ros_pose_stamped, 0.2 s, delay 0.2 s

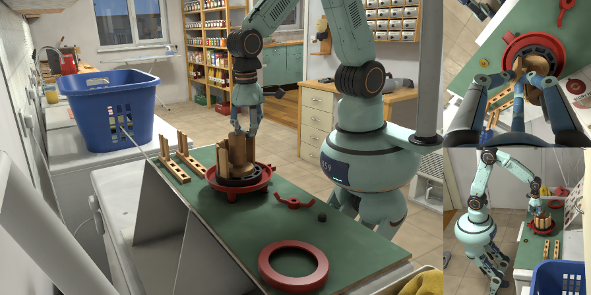R 400 39 168, -4 -1 -100, 92 40 -4, 5, tips 0 -13 146, 5 8 143, -6 8 143. Base. Camera 809 881 473, -33 -88 -34, -93 37 -6
pose: {position: {x: 0.3998, y: 0.0394, z: 0.1683}, orientation: {x: -0.547, y: -0.837, z: 0.015, w: 0.012}}
gripper: {position: 0.0051}
thumb: {thumb_x: 0.0000, thumb_y: -0.0129, thumb_z: 0.1459}
index: {index_x: 0.0052, index_y: 0.0075, index_z: 0.1432}
middle: {middle_x: -0.0059, middle_y: 0.0076, middle_z: 0.1427}
base: {forward: 0.0000, left: 0.0000, turn_left: 0.000}

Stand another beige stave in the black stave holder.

pose: {position: {x: 0.3988, y: 0.0391, z: 0.1588}, orientation: {x: -0.546, y: -0.837, z: 0.022, w: 0.018}}
gripper: {position: 0.0000}
thumb: {thumb_x: 0.0000, thumb_y: 0.0034, thumb_z: 0.1369}
index: {index_x: -0.0069, index_y: -0.0036, index_z: 0.1339}
middle: {middle_x: 0.0054, middle_y: -0.0035, middle_z: 0.1344}
base: {forward: 0.0001, left: 0.0000, turn_left: 0.000}
